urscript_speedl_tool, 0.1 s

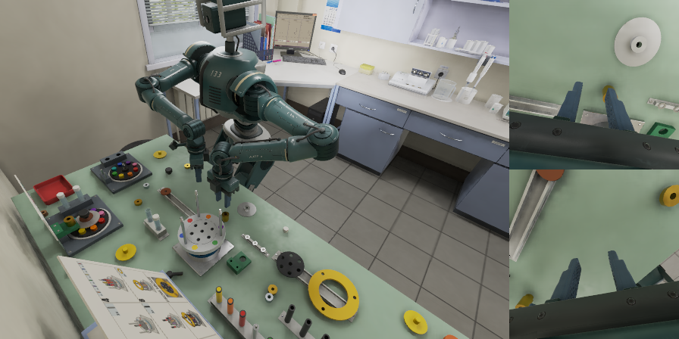R -176 672 766, 1 100 0, -15 0 99, 42. L -68 674 634, -1 100 -1, 75 0 -66, 35. Base. Camera 739, 4 63 77, 100 -7 0

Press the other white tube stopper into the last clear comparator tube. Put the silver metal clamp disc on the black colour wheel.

speedl(in_tool([0.000, 0.000, 0.000, 0.00, 0.00, 0.00]), a=5) # right
rq_move(159) # right
speedl(in_tool([0.000, 0.000, 0.000, 0.00, 0.00, 0.00]), a=5) # left
rq_move(175) # left
set_base([0.000, 0.000, 0.00])
